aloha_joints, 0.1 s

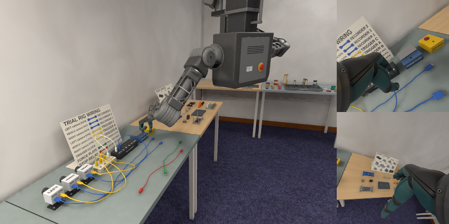R joints 113 89 -75 130 -89 91 -140, 399 -352 622, 0 0 -100, 100 0 0, 96, tips 15 -12 123, 21 106 124, 4 106 125, -13 107 122. L joints -5 45 -23 107 2 -62 68, 467 354 118, 5 0 -100, -89 -46 -4, 17, tips 15 -25 124, 15 -70 125, 6 -44 74, -10 -40 66. Torso joints 566. Base. Camera -694 1004 681, 77 -56 -30, -60 -80 -4
[-0.089, 0.786, -0.409, 1.872, 0.038, -1.085, 1.192, 0.18, 0.015, -0.025, 0.124, 0.015, -0.070, 0.125, 0.006, -0.044, 0.074, -0.010, -0.040, 0.066, 1.968, 1.557, -1.306, 2.264, -1.562, 1.585, -2.435, 1.00, 0.015, -0.012, 0.123, 0.021, 0.106, 0.124, 0.004, 0.106, 0.125, -0.013, 0.107, 0.122, 0.566, 0.000, 0.000, 0.000]

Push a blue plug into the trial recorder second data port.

[-0.228, 0.815, -0.330, 1.932, 0.067, -0.916, 1.291, 0.18, 0.015, -0.024, 0.124, 0.015, -0.070, 0.125, 0.006, -0.044, 0.074, -0.010, -0.040, 0.066, 1.968, 1.557, -1.306, 2.264, -1.563, 1.585, -2.435, 1.00, 0.015, -0.012, 0.123, 0.021, 0.106, 0.124, 0.004, 0.106, 0.125, -0.013, 0.107, 0.122, 0.566, 0.000, 0.000, 0.000]
